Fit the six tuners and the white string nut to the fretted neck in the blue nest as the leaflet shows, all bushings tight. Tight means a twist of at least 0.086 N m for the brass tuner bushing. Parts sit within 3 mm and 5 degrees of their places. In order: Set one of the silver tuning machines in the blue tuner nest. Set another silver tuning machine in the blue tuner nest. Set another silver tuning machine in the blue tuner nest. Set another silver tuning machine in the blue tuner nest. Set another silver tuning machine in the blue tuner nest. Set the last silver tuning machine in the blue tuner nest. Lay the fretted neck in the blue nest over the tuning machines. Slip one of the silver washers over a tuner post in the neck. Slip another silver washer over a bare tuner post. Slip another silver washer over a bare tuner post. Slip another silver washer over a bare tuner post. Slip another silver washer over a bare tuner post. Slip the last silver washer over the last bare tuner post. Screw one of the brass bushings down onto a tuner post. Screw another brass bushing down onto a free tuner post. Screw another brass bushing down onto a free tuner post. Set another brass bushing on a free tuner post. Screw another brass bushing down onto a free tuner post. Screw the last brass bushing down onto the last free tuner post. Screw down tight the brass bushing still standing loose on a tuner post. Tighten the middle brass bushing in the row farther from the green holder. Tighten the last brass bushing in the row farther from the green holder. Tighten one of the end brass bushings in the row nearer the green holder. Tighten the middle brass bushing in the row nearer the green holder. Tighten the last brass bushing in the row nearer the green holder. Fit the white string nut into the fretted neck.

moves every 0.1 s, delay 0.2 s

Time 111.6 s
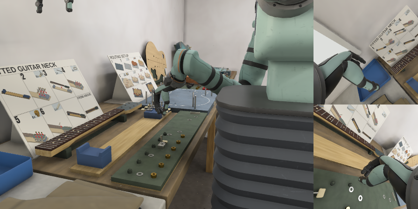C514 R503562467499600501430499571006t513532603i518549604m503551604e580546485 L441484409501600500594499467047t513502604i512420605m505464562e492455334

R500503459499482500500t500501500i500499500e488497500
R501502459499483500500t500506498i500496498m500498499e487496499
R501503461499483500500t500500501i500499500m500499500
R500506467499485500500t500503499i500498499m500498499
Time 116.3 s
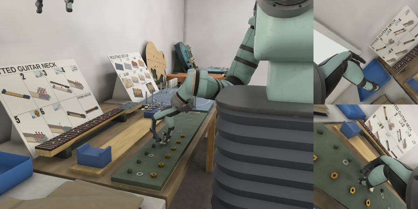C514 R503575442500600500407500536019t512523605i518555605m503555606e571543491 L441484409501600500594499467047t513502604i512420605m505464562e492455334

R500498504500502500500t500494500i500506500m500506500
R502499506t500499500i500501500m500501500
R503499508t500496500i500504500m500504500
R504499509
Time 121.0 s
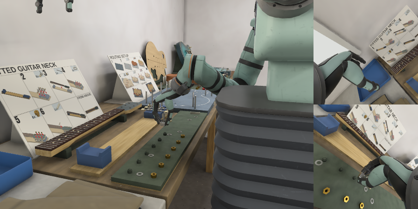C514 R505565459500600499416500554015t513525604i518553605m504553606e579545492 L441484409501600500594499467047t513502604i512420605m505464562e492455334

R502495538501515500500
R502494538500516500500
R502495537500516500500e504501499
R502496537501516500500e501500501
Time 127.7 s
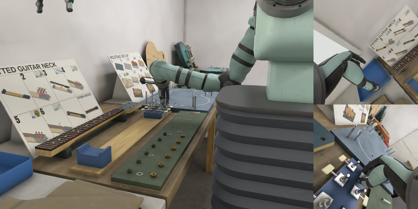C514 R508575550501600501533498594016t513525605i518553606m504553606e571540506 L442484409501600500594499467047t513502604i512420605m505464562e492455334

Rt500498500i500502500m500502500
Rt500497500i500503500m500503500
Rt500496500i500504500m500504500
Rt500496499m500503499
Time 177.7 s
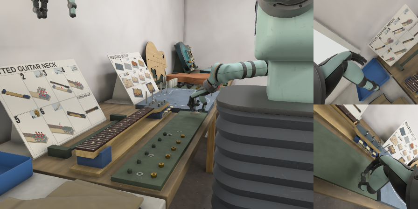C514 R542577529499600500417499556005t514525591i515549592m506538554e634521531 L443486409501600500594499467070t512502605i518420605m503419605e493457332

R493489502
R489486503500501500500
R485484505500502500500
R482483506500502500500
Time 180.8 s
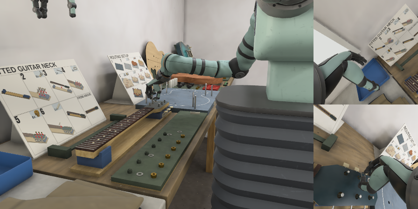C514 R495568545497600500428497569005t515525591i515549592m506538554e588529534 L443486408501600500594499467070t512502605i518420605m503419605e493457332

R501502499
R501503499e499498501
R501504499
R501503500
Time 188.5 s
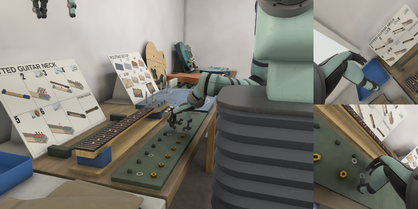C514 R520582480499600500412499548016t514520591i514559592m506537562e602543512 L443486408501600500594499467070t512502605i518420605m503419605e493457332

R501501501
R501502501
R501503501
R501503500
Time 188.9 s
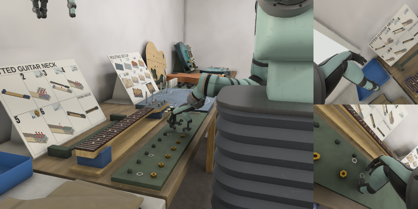C514 R520583480499600500412499548016t514520591i514559592m506537562e602543512 L443486408501600500594499467070t512502605i518420605m503419605e493457332

R501501500
R501500500
hold
hold
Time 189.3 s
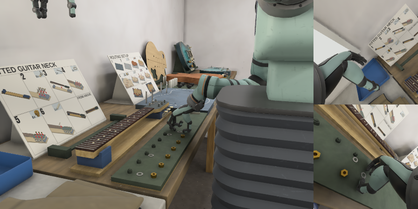C514 R520584480499600500412499548016t514520591i514559592m506537562e602543512 L443486408501600500594499467070t512502605i518420605m503419605e493457332

Rt500503500i500497500
Rt500505500i500495500
hold
Ri500495500
Ri500495500
Rt500501500i500495500
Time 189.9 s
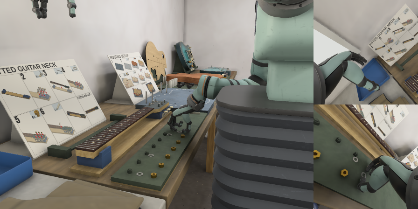C514 R520584480499600500412499548009t514524591i515554592m506537562e602543512 L443487408501600500594499467070t512502605i518420605m503419605e493457332

Rt500502500i500495500
Rt500503500i500495500
Rt500503500i500495500
Rt500501499i500498499
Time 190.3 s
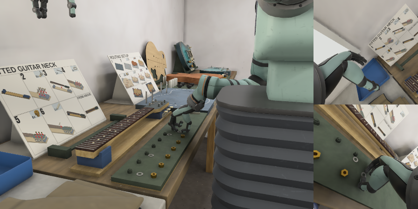C514 R520584480499600500412499548005t514526591i515550592m506537562e602543512 L443486408501600500594499467070t512502605i518420605m503419605e493457332

Rt501503497i501496497m500500497
hold
Rt501505498i501495498
Rm500500497
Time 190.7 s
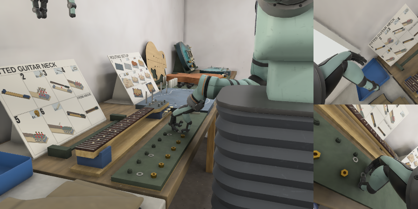C514 R520584480499600500412499548005t515525591i515549592m506537560e602543512 L443487408501600500594499467070t512502605i518420605m503419605e493457332

Rt500505498
Rm500500497
hold
Rm500500497
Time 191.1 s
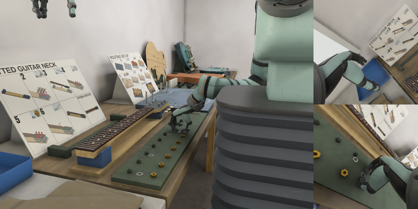C514 R520584480499600500412499548005t515525591i515549592m506537557e602543512 L443486408501600500594499467070t512502605i518420605m503419605e493457332

R501498500
R501496500
R501493501
R501492500
R501491500
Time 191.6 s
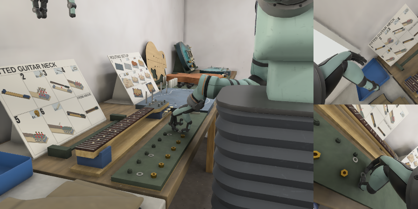C514 R520583480499600500412499548005t515525591i515549592m506537555e603543512 L443487408501600500594499467070t512502605i518420605m503419605e493457332

R501490500
R501490500
R501490500
hold
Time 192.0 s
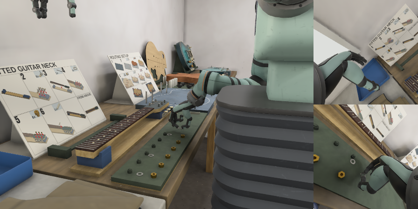C514 R520579480499600500412499548005t515525591i515549592m506537554e603543511 L443486408501600500594499467070t512502605i518420605m503419605e493457332

hold
hold
R500497502
R499495503
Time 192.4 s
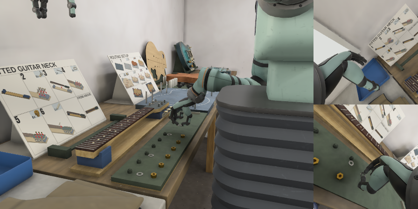C514 R520577480499600500412499548005t515525591i515549592m506537554e603543510 L443486408501600500594499467070t512502605i518420605m503419605e493457332

R499493505e496499504
R498490508500501500500e496499504
R495486511500502500500e496500502
R493484514501502500500
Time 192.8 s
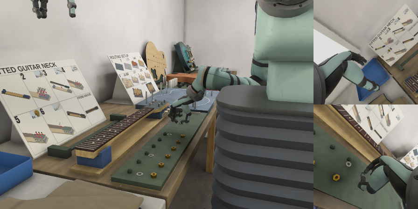C514 R519575483499600500413500549005t515525591i515549592m506537554e602543512 L443487408501600500594499467070t512502605i518420605m503419605e493457332

R492485518501502500500
R490486521501503501500
R488488524501504501500
R487489526501504500500
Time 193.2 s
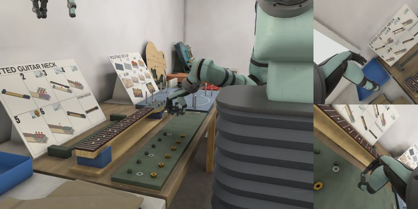C514 R515569490499600501415499552005t515525591i515549592m506537554e599543513 L443486408501600500594499467070t512502605i518420605m503419605e493457332

R487490528501504500500e489494513
R486491529501504501500
R486492529501504501500
R487494528501504501500
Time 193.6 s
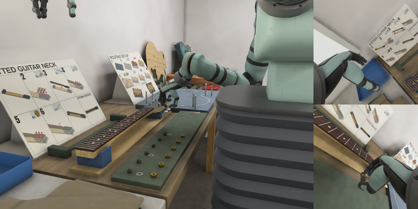C514 R508565503499600502418498557005t515525591i515549592m506537554e594541517 L443486408501600500594499467070t512502605i518420605m503419605e493457332

R488496526501503501500
R488498525501503500500i501494497
R488498525502504501500
R488499525502504501500
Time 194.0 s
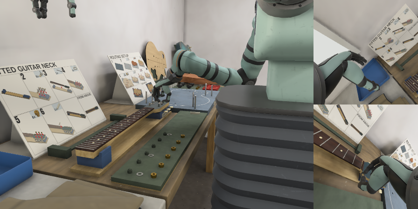C514 R502563515499600503421497561005t515525591i515549592m506537554e590538522 L443486408501600500594499467070t512502605i518420605m503419605e493457332

R488500524501503501500e491492512
R489500524501503501500e491491512
R489500523501503501500e491492509
R490501522501503500500
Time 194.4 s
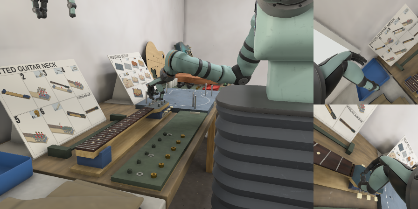C514 R496564526498600505425495566005t515525591i515549592m506537554e586535526 L443487408501600500594499467070t512502605i518420605m503419605e493457332

R492501518501503500500
R494502513500502501500
R496504508500501501500
R498505505
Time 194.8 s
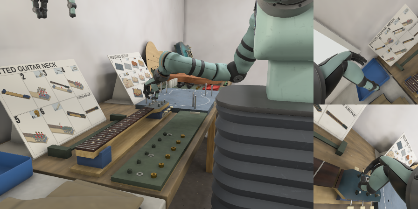C514 R492565534498600506427495569005t515525591i515549592m506537554e583532529 L443487408501600500594499467070t512502605i518420605m503419605e493457332

R500504503
R501503501
R501502500
R501501499
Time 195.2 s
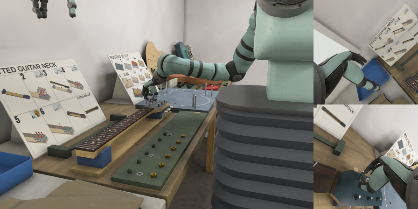C514 R491568536498600506428494569005t515525591i515549592m506537554e583532529 L443486408501600500594499467070t512502605i518420605m503419605e493457332

hold
hold
hold
Rt499504499
R502499500
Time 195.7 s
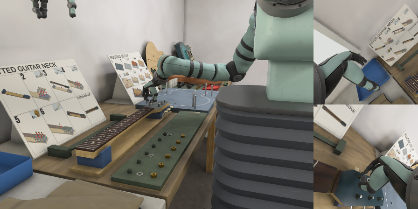C514 R491568535498600506428494569005t515525591i515549592m506537554e583532529 L443486408501600500594499467070t512502605i518420605m503419605e493457332

hold
R501500501
R501501501
R502501500
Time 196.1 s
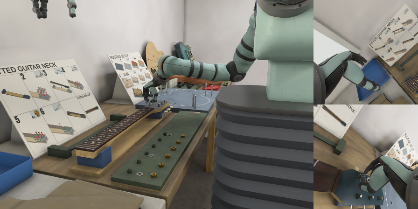C514 R491569536498600506428494569005t514525591i515548592m506537554e583532529 L443486408501600500594499467070t512502605i518420605m503419605e493457332

R502502500t501506498
R501503500
R500503500
R501503500
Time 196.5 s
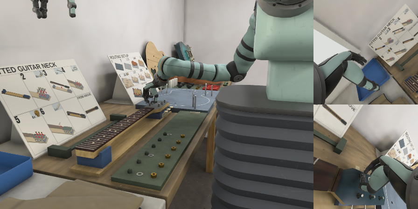C514 R491570536498600506428494569005t514525592i515548592m506537554e583532529 L443486408501600500594499467070t512502605i518420605m503419605e493457332

R501502500
R501502500
R501501500
R501500499
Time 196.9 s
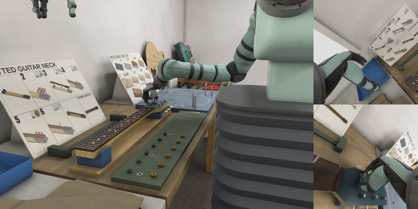C514 R491572536498600506428494569005t514525592i515548592m506537554e583532529 L443486408501600500594499467070t512502605i518420605m503419605e493457332

hold
R501500500
hold
hold
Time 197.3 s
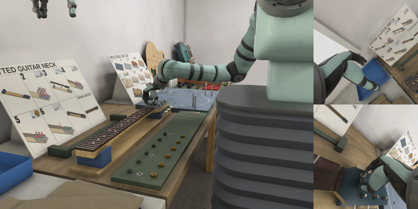C514 R491572536498600506428494569005t514525592i515548592m506537554e583533529 L443486408501600500594499467070t512502605i518420605m503419605e493457332

hold
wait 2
R501499501
hold
hold
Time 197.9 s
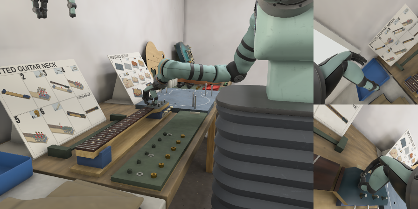C514 R491572536498600506428494569005t514525592i515548592m506537554e583532529 L443486408501600500594499467070t512502605i518420605m503419605e493457332

hold
hold
R501499501
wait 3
R501499501
hold
Rt501504498i501497498
Rt500501499i500499499
Rt500499500i500501500
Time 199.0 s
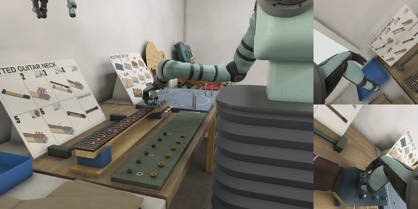C514 R491572536498600506428494569005t514525592i515548592m506537554e583532529 L443486408501600500594499467070t512502605i518420605m503419605e493457332

Rt500498500i500502500
Rt500497500i500502500
Rt499496500i499504500
Rt499494500i499508500m500500502
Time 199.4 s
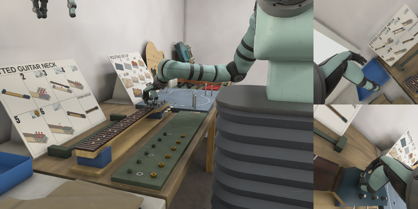C514 R491572536498600506428494569007t514524591i515549592m506537554e583532529 L443486408501600500594499467070t512502605i518420605m503419605e493457332

Rt499496500m500500505
Rt500499500
Ri500501500m500500505
Rm500500504
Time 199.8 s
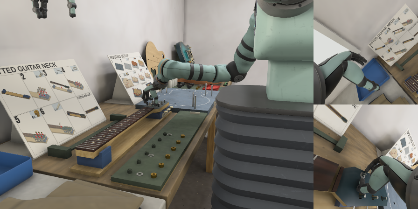C514 R491572536498600506428494569016t514518591i515556592m506537557e584532529 L443486408501600500594499467070t512502605i518420605m503419605e493457332

hold
Rt500500499
hold
Rt500501500
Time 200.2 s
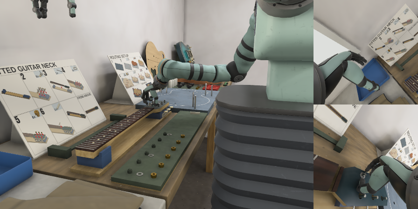C514 R491572536498600506428494569015t514520590i515557592m506537562e584532529 L443486408501600500594499467070t512502605i518420605m503419605e493457332

Rt501502500
R501497500
R501496500
R501494500500501500500t500501500
R501491499500502500500i500501500
R501489498500504501500
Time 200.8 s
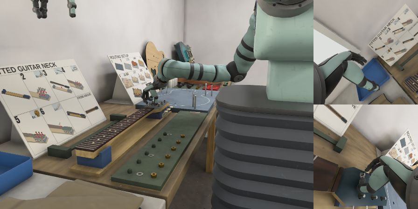C514 R491571536498600506428494569013t515521591i515557592m506537562e583532529 L443486408501600500594499467070t512502605i518420605m503419605e493457332

R501488496500506501500t500499500
R503490491500507500500e495505492
R506491484499507500500i500501500
R508493477499506500500
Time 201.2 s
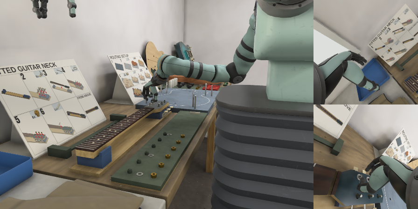C514 R492567534498600506434494575013t514521591i515558592m506537562e582534526 L443486408501600500594499467070t512502605i518420605m503419605e493457332

R510496471t500499500
R511498466499502500500
R512498465
R512499465499501499500e502510477
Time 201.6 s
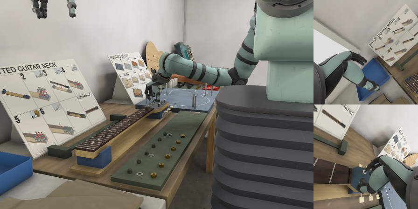C514 R496565522497600504439495579015t514520591i514558592m506537562e583539517 L443486408501600500594499467070t512502605i518420605m503419605e493457332

R511500464499502499500e501509476
R511501464499503500500
R512503465499504500500e502507476
R512505465499504499500e501505480
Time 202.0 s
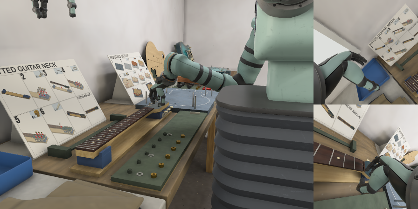C514 R501566506498600503441496581015t514520591i514558592m506537562e584544505 L443486408501600500594499467070t512502605i518420605m503419605e493457332

R512506466499505499500e502505477
R512506467499506500500
R512507467499505500500
R511507467499505500500
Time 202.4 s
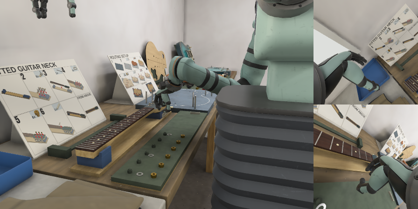C514 R506569490498600502448497585015t514520591i514558592m506537562e586546494 L443487408501600500594499467070t512502605i518420605m503419605e493457332

R510508469499505499500
R508509475499504499500
R507511482499503500500e502500491
R505513489
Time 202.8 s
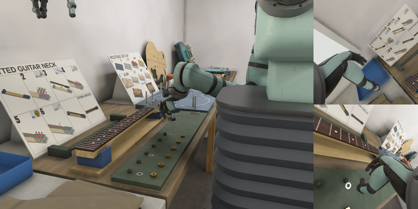C514 R510573477499600501454499589015t514520591i514558592m506537562e588547482 L443487408501600500594499467070t512502605i518420605m503419605e493457332

R503514495499501500500
R502512498
R501510500
R501507500
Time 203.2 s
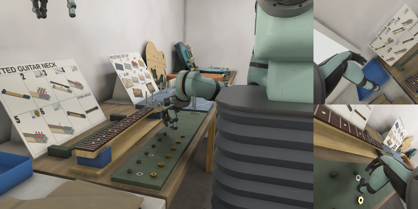C514 R511579473499600500456499590015t514520591i514558592m506537562e589547482 L443487408501600500594499467070t512502605i518420605m503419605e493457332

R501503500
hold
R501499501
hold
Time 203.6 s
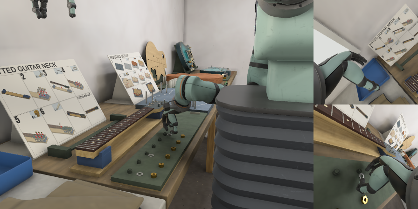C514 R511581473499600500456500590015t514520591i514558592m506537562e589547483 L443487408501600500594499467070t512502605i518420605m503419605e493457332

hold
R502500500
hold
R501501501
R501503501
R501503500
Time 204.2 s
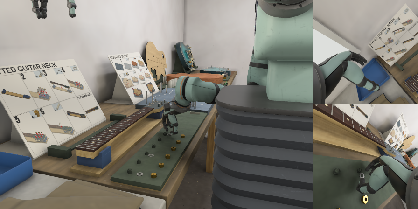C514 R511582473499600500456500590015t514520591i514558592m506537562e589547484 L443487408501600500594499467070t512502605i518420605m503419605e493457332

R501502500
R501501501
R501501501
hold
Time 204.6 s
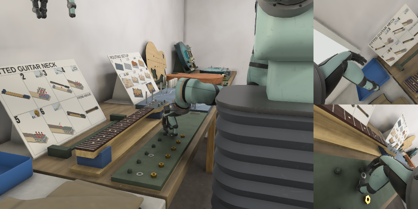C514 R511584473499600500456500590015t514520591i514558592m506537562e589547484 L443487408501600500594499467070t512502605i518420605m503419605e493457332

Ri499501500
Rt500503500i500497500
Rt500505500i500495500
hold
Ri501495500
Rt500502500i501495500
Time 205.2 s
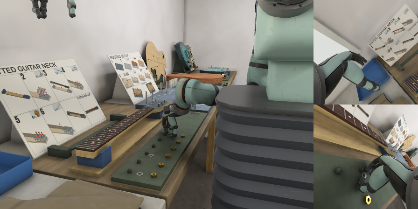C514 R511584473499600500456500590009t514524591i515555592m506537562e589547484 L443487408501600500594499467070t512502605i518420605m503419605e493457332

Ri500495500
Rt500502500i500495500
Rt500503500i500495500
Rt500501499i500498499
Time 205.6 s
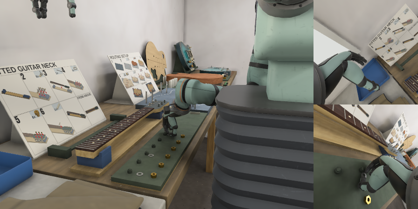C514 R511584473499600500456500590005t514525591i515550592m506537562e589547484 L443487408501600500594499467070t512502605i518420605m503419605e493457332

Rt501503498i501497498m500500497
hold
Rt501505498i501495498
Rt500505498m500500497
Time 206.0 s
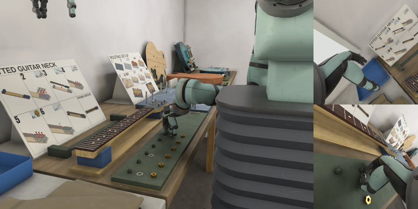C514 R511584473499600500456500590005t515525591i515549592m506537560e589547484 L443487408501600500594499467070t512502605i518420605m503419605e493457332

hold
Rm500500497
hold
R502498501m500500497
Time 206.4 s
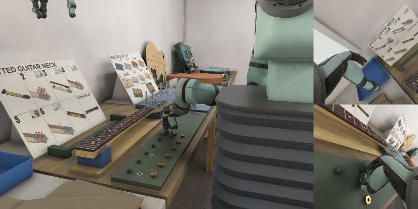C514 R511584473499600500456500590005t515525591i515549592m506537557e589547484 L443487408501600500594499467070t512502605i518420605m503419605e493457332

R502496501
R501493500
R501491500
R501491501
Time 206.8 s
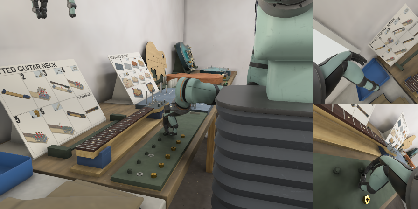C514 R511583473499600500456500590005t515525591i515549592m506537554e589547483 L443487408501600500594499467070t512502605i518420605m503419605e493457332

R501490500e498500500
R501490500
R501491501
R501494500
